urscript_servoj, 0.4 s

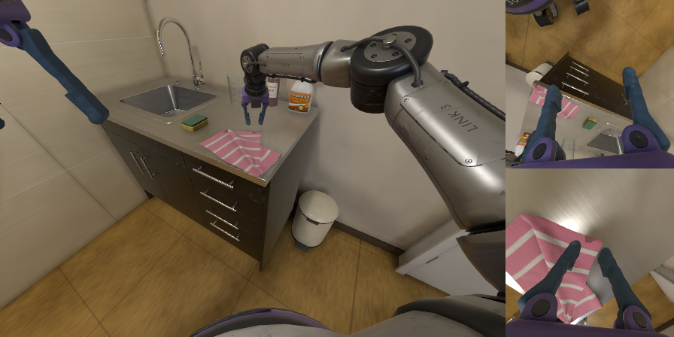R joints 108 10 -122 45 -66 73 40, 707 -177 974, 25 -4 -97, -19 -98 0, 31. L joints 141 39 -103 103 -47 100 -116, 374 179 1174, 0 0 -100, 0 100 0, 100. Torso joints 168. Camera 122 -21 1264, 72 -19 -67, -25 -97 0
servoj([1.8899, 0.1776, -2.1273, 0.7796, -1.1592, 1.2720, 0.7053]) # right
rq_move(176) # right
servoj([2.4654, 0.6783, -1.8047, 1.8027, -0.8268, 1.7535, -2.0304]) # left
rq_move(0) # left
set_torso([0.168])

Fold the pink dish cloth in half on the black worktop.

servoj([1.8829, 0.1851, -2.1362, 0.7966, -1.1596, 1.2698, 0.7560]) # right
servoj([2.4649, 0.6775, -1.8046, 1.8017, -0.8263, 1.7536, -2.0305]) # left
